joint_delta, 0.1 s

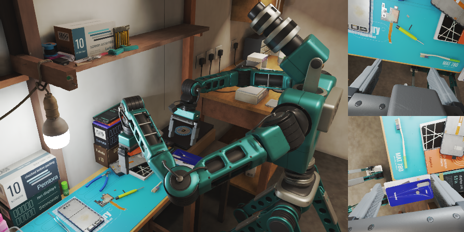R joints 82 5 -85 81 -94 79 -15, 445 103 279, 0 26 -97, 100 1 0, 94. L joints 53 53 -36 94 69 -113 26, 466 359 304, 0 0 -100, 0 -100 0, 94. Torso joints 106. Camera -86 941 897, 50 -73 -46, -82 -57 2

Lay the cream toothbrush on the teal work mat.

R502506502504503503498500
